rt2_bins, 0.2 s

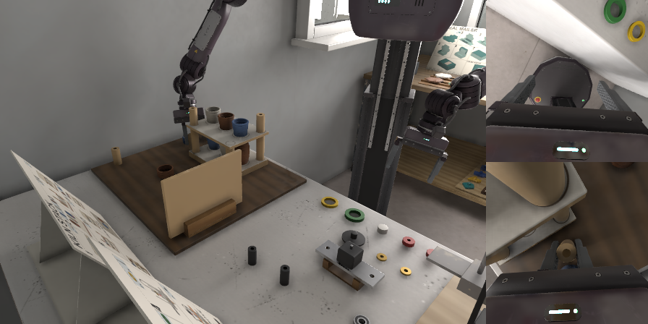R 251 -630 748, 25 23 -94, 66 -75 0, 27. L 213 114 788, 22 -18 -96, 5 -98 20, 110. Base. Camera 1225 82 1322, -78 -40 -49, -45 89 -1

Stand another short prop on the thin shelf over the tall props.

0 128 128 146 127 128 128 208 128 128 128 128 128 128 0 128 128 128
